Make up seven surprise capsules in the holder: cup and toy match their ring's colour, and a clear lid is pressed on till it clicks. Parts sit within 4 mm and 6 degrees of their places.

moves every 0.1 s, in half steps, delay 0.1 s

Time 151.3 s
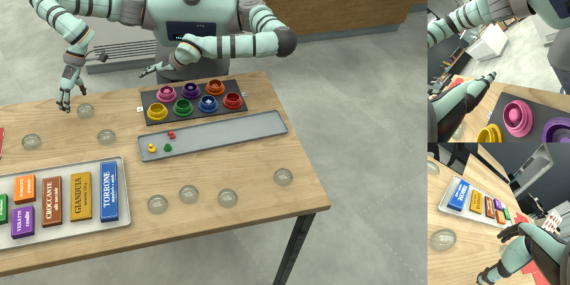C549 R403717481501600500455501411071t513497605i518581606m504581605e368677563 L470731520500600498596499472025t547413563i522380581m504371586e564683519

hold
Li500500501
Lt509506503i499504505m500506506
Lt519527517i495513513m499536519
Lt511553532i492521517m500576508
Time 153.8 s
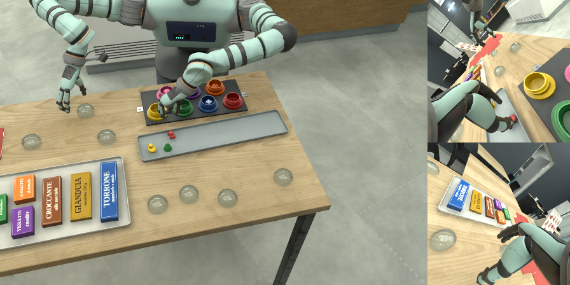C549 R403717481501600500455501411071t513497605i518581606m504581605e368676564 L477730479501600499593499538019t513483605i513439606m505464562e563679520

L506512476499486502500i500499500
L505510489497492501500
L503504499498496499500
hold
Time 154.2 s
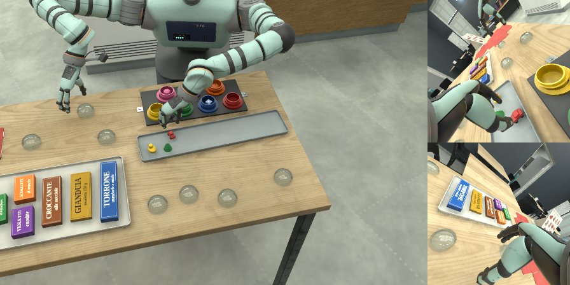C549 R403717481501600500455501411071t513497605i518581606m504581605e368676563 L477733474501600499589499547020t513483605i513438605m505464562e562679520

hold
hold
L502498501
hold
hold
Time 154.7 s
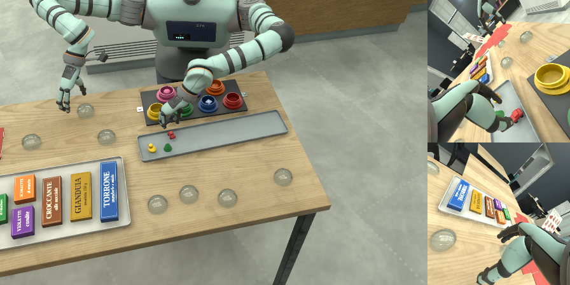C549 R403717481501600500455501411071t513497605i518581606m504581605e368676564 L477733474502600499588499547020t513483605i513438605m505464562e561679520

hold
L501504503
L499514502
L499526502
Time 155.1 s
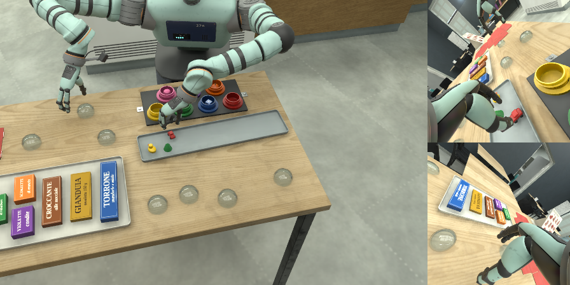C549 R403717481501600500455501411071t513497605i518581606m504581605e368676564 L477734474502600499588499547020t513483605i513438605m505464562e561679520

L502532501
L503528503
L503522503
L501514503
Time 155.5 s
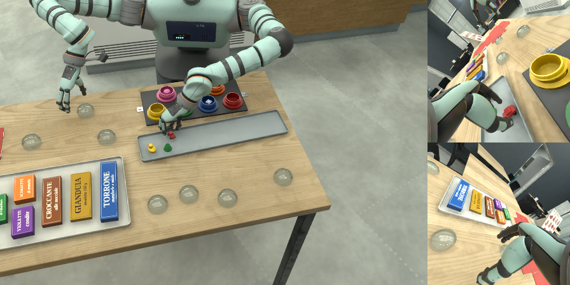C549 R403717481501600500455501411071t513497605i518581606m504581605e368676563 L477741474502600499588499547020t513483605i513438605m505464562e561683518

L501506503
L501502503
hold
hold
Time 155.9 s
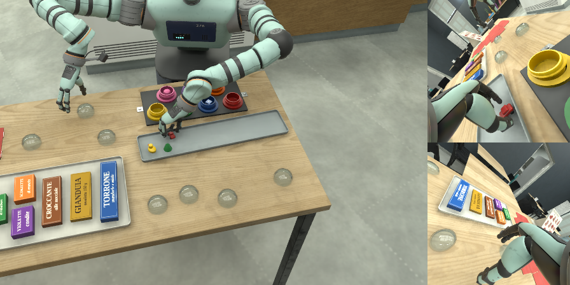C549 R403717481501600500455501411071t513497605i518581606m504581605e368676564 L477743474502600499588499547020t513483605i513438605m505464562e561684518

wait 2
Lt500495500i500505500
hold
Lt500495500i500506500
Lt500495500i500506500
Lt500496500i500506500
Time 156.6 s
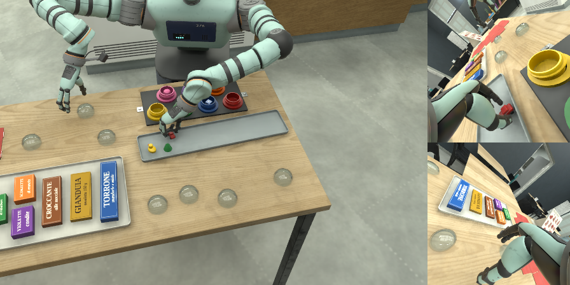C549 R403717481501600500455501411071t513497605i518581606m504581605e368676564 L477743474502600499588499547013t513478605i513443606m505464562e561684518

Lt499496500i500506500
Lt499495500i500506500m500500501
Lt500495500i501506500
Lt500498499i500504499
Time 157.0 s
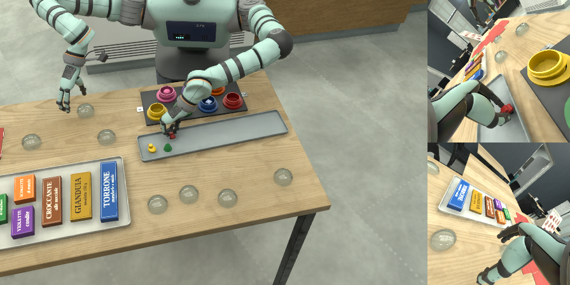C549 R403717481501600500455501411071t513497605i518581606m504581605e368676564 L477743474502600499588499547005t513474605i513449606m505464562e561684518

Lt501495498i501506497m500500498
L503492503
L503484503t501492498i501507498m500500497
L507468505m500500497
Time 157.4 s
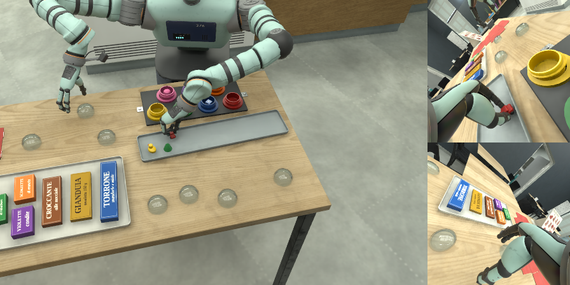C549 R403717481501600500455501411071t513497605i518581606m504581605e368676563 L477742474502600499588499547004t513474605i513451605m505463561e561684518

L513452510
L531448524m500500497
L556456546e557468525
L575470559e575468537
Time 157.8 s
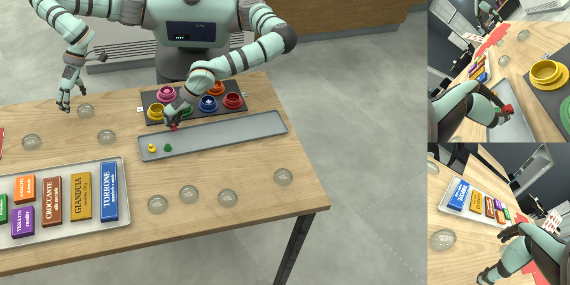C549 R403717481501600500455501411071t513497605i518581606m504581605e368676564 L479735475501600499588499547004t513473605i513451606m505463559e565679521

L583484564e582480542
L584490567e583492545
L586498568e583504549
L587500566e582504557
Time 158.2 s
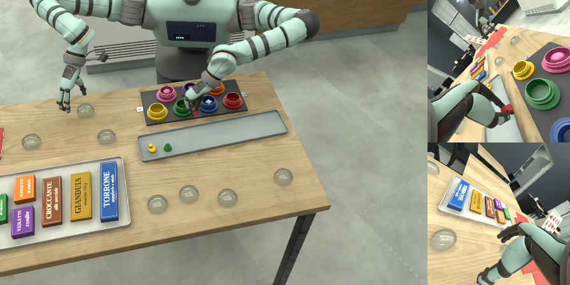C549 R403717481501600500455501411071t513497605i518581606m504581605e368676564 L497730490501600498588500547004t513473605i513451606m505463557e584674531

L587502566
L584496567
L581498565
L570500554
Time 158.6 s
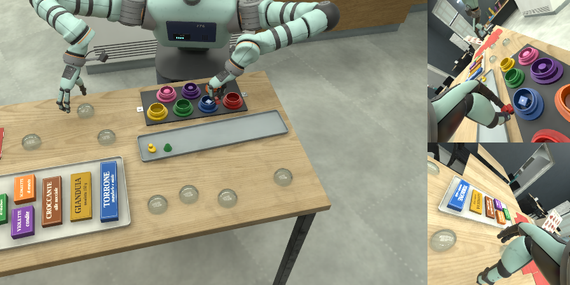C549 R403717481501600500455501411071t513497605i518581606m504581605e368677563 L516730504501600498588500547004t513473605i513451606m505463557e602675546

L555504544
L537508529
L520512515
L507510505
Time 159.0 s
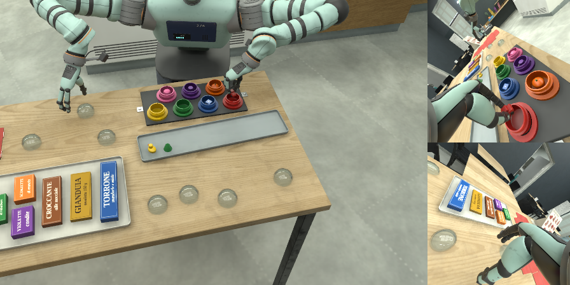C549 R403717481501600500455501411071t513497605i518581606m504581605e368677563 L528731513501600498588500547004t513473605i513451606m505463557e612679560

L501504503
hold
hold
hold
L501496503500498500500
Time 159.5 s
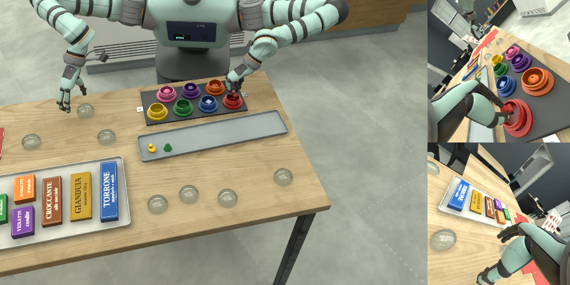C549 R403717481501600500455501411071t513497605i518581606m504581605e368677563 L529733514501600499588499547004t513473605i513451606m505463557e613679560

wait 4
L499498502
hold
hold
L498502499
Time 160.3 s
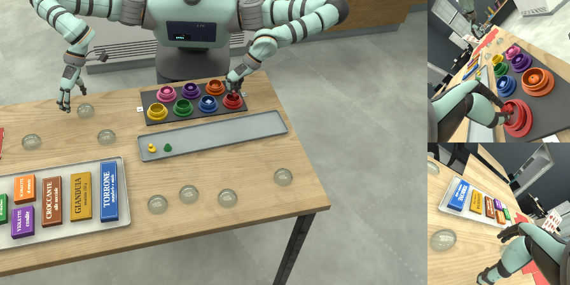C549 R403717481501600500455501411071t513497605i518581606m504581605e368677563 L529733514501600499588499547004t513473605i513451606m505463557e613679560

L494508498
L496512498
L499516502
L501516503
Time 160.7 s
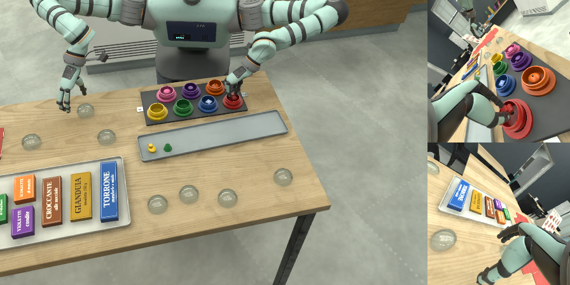C549 R403717481501600500455501411071t513497605i518581606m504581605e368677563 L528736513501600499588499547004t513473605i513451606m505463557e612680559

L501512503
L501508503
L499504502
L499500502
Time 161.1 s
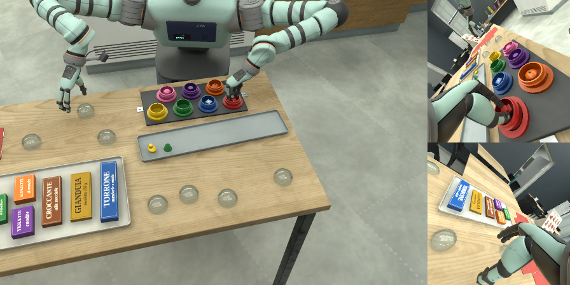C549 R403717481501600500455501411071t513497605i518581606m504581605e368677563 L529739514501600499588499547004t513473605i513451606m505463557e612681558

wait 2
Lt500497499i500504499
Lt501500500i500501500
Lt500501500i500499500
Lt500501500i500498500
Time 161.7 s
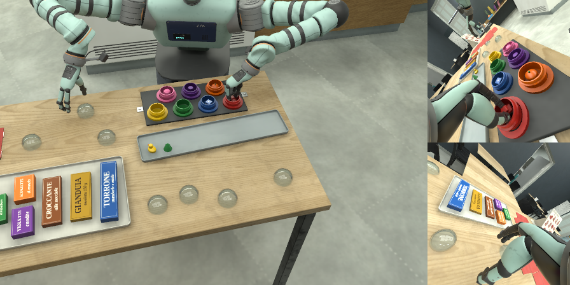C549 R403717481501600500455501411071t513497605i518581606m504581605e368677563 L528739514501600499588499547004t513474605i513451606m505463557e612681558

Lt500502500i500498500
Lt500503500i500497500
hold
Lt500499500i500497500m500500502
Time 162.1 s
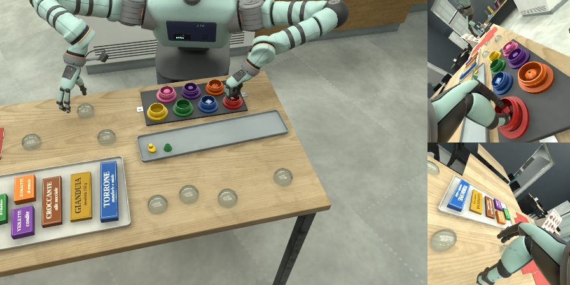C549 R403717481501600500455501411071t513497605i518581606m504581605e368677563 L528739513501600499588499547007t513476605i513449606m505463557e612681558

hold
Li499496500
L501496503m500500501
L501492503m500500501
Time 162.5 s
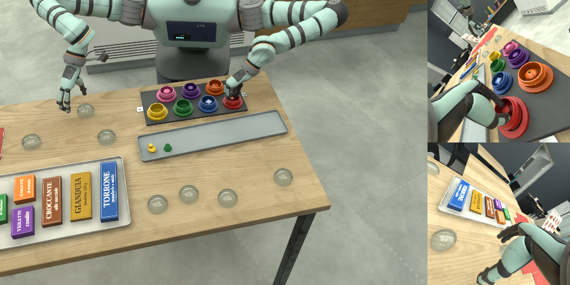C549 R403717481501600500455501411071t513497605i518581606m504581605e368677563 L528739514501600499588499547008t513476605i513447606m505463558e612681558

L499484502i499497500
L500476500i500499500
L499470502
L498468504i500501500m500500501
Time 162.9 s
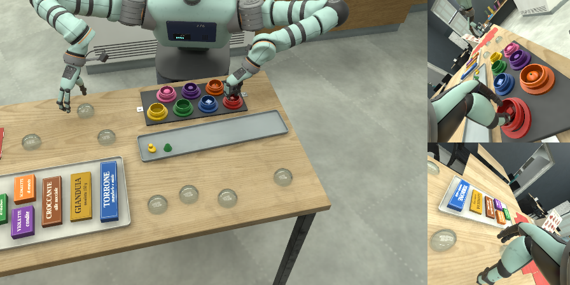C549 R403717481501600500455501411071t513497605i518581606m504581605e368677563 L529737513502600499588499547009t513475605i512444606m505463559e612680558

L501474503i500502500m500500502
L502484501
L499490502m500500502
L499494502
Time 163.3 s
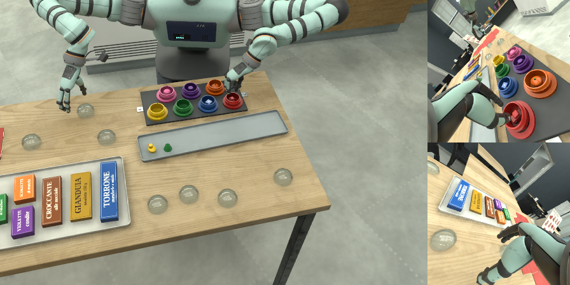C549 R403717481501600500455501411071t513497605i518581606m504581605e368677563 L529731514501600499588499547008t513475605i513445606m505463561e612679559

hold
hold
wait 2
R510498498t500505500i500496500m500494500 L501488503500498500500
R522500494500502500500t500510500i500490500m500489500 L504478502500494500500
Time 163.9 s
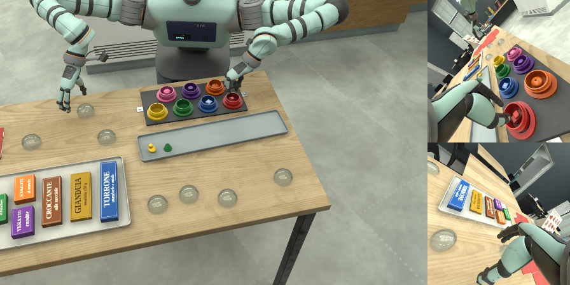C549 R403717481501600500455501411071t513497605i518581606m504581605e368677563 L528731514501600499588499548008t513475605i513446606m505463562e612679559

R538504488499506502500t500511500i500490500m500488500 L508466497500488500500
R554506482499508502500t500510500i500490500m500488500 L513454490500484500500
R573510473500508500500t500510500i500490500m500490500 L530448476500478500500
R589512466500510500500t500510500i500491500m500495500 L547448462500472500500
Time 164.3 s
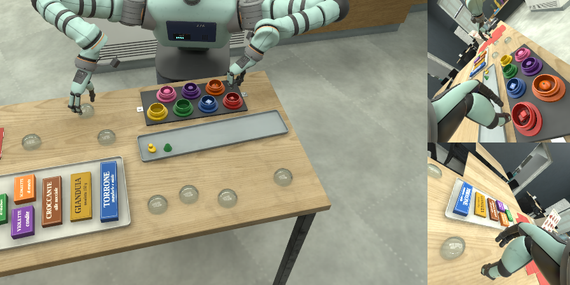C549 R411718478500600500452500412048t513508605i518570606m504568605e373675556 L530724512502600499584499555008t513475605i513446606m505463562e613678561

R598514466500512500500t500503500m500496500 L562464453500470500500
R599516467498512499500t500503500m500498500 L570478445498468499500
R600516465498512499500t500502499i500496499 L573488442498466499500
R600516465498512499500t500508498i500494498m500497499 L574496440498466499500
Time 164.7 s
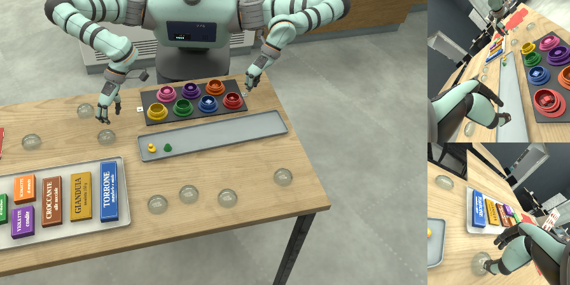C549 R432722470500600500444501417033t513516605i518561606m504561605e388673540 L543716502501600500569499572008t513475605i513446606m505463562e615678566

R593518466498510499500t499501500i500500499m499500500 L575498439498466499500e498498499
R583520470498510499500i500502500m500501500 L575498439499468497500
R565522476498508499500i500503501 L567496446499470497500
R547524481498506499500t500499500 L560498452498472499500
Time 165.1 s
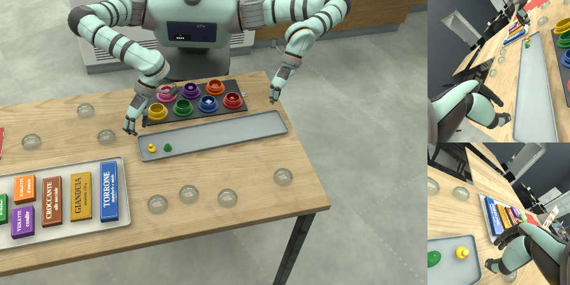C549 R455728461501600501436501423029t513518605i518560605m503561605e408674527 L562716487501600501546499589008t513475605i513446606m505463562e615679567

R526522491498504499500 L547496462498478499500
R510516498498502499500 L534496471499482497500
L523496482499488497500
L516496489498492499500
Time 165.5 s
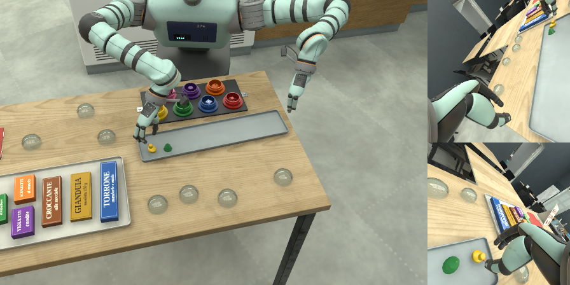C549 R460732459501600500434500425030t512518604i518560605m504561605e416677523 L572716479501600501532499595008t513475605i513446606m505463562e615679565

R498498504 L507496494
hold
hold
hold
hold
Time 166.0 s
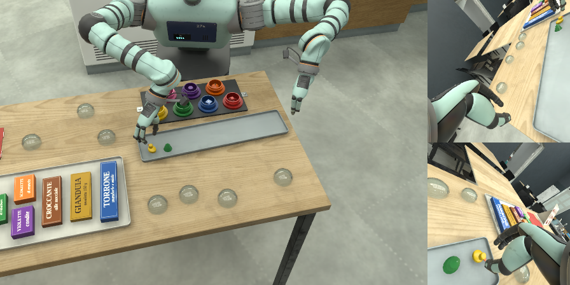C549 R461733459501600500434500425030t512518604i518560605m504561605e416678523 L574716477501600500529499596008t513475605i513446606m505463562e615679565

R497496503
R495496502 L497496503
hold
L497496503
hold
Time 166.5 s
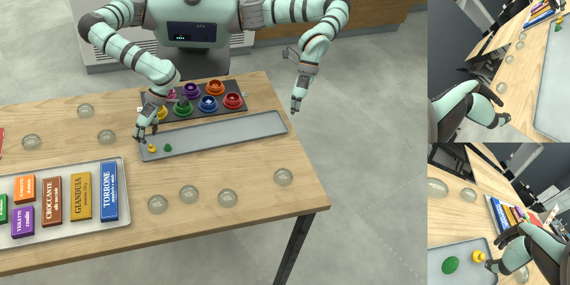C549 R460732459501600500434500425030t512518604i518560605m504561605e416678523 L573716477501600500529499596008t513475605i513446606m505463562e615679565

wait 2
Rt500497501i499504501m500496498
Rt500489502i498514502m500486489
Rt500480500i496519500m501477473
Rt501477498i496522497m501482466
Ri497515497m501491471
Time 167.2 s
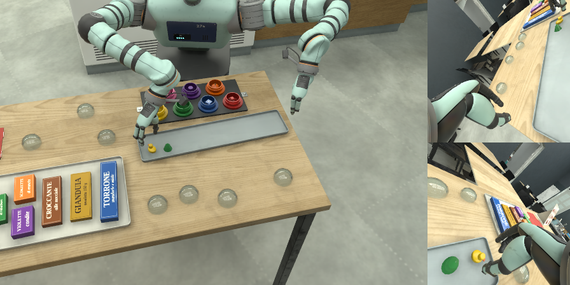C549 R460732459501600500434500425039t512507606i516574607m504545592e416678523 L573716477501600500529499596008t513475605i513446606m505463562e615679565

hold
Rt500495499
Ri500501500
Rt500506501i500498501
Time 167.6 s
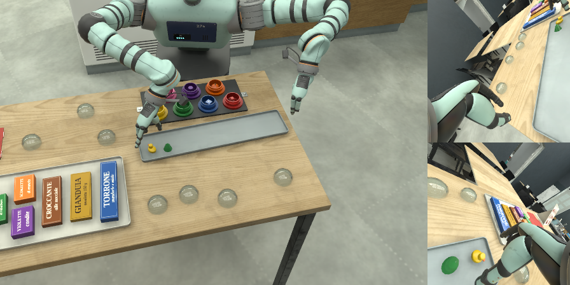C549 R460732459501600500434500425059t513491604i513589604m505537564e416678523 L573716477501600500529499596008t513475605i513446606m505463562e615679565

R499500502t500512501i500492501
R499504502t500513501i500488501
R499504502t500512500i500488500
R502506501t500511500i500488500
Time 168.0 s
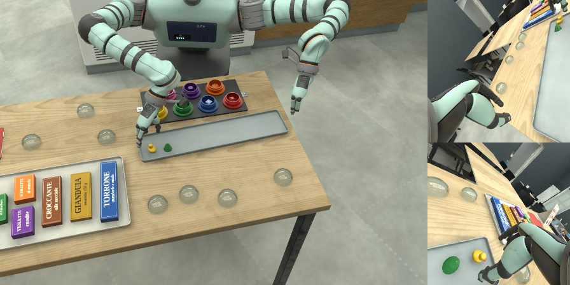C549 R460733459501600500434500425043t513502605i513578605m505536563e416678523 L573716477501600500529500596008t513475605i513446606m505463562e615679565

R502508501t500512500i500488500
R499510502t500511500i500488500
R497512503t500504500i500497500m500500499
R498514504t500498500i500499500
